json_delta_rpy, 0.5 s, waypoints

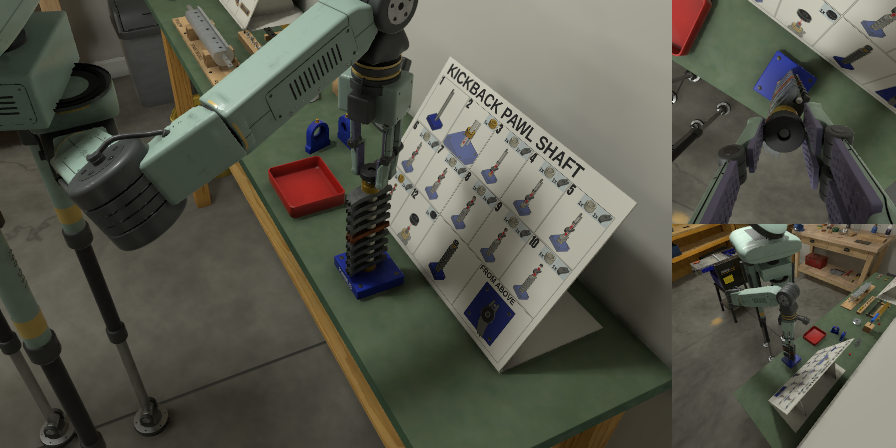R 660 -128 222, 0 0 -100, 81 -59 0, 32. Base. Camera 545 -843 761, 7 74 -67, 100 -9 0

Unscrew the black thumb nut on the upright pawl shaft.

{"arm": {"position": {"x": -0.8, "y": -1.2, "z": -0.1}, "rotation": {"roll": -0.1, "pitch": -0.1, "yaw": 67.9}, "grip": 0.24}, "base": {"forward": 0.0, "left": 0.3, "turn_left": 0.0}}
